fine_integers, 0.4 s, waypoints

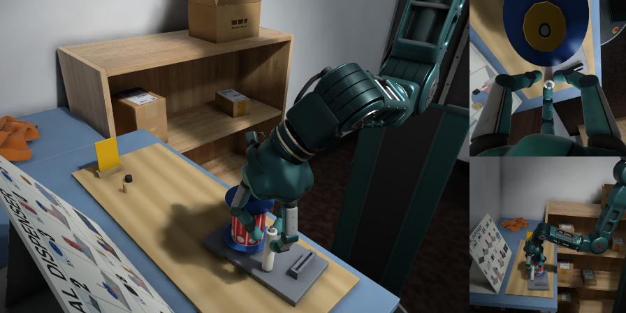R 450 -95 961, 0 0 -100, -44 90 0, 23, tips 0 -20 151, 17 10 151, -17 10 151. Camera 827 84 1344, -72 -48 -51, -57 82 4
45029,-9475,96129,7140,-30584,59,2300,0,-1976,15124,1742,1006,15111,-1691,977,15113

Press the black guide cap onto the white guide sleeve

44956,-9693,99905,6741,-30662,59,2687,0,-2176,15224,1889,1075,15228,-1891,1077,15213
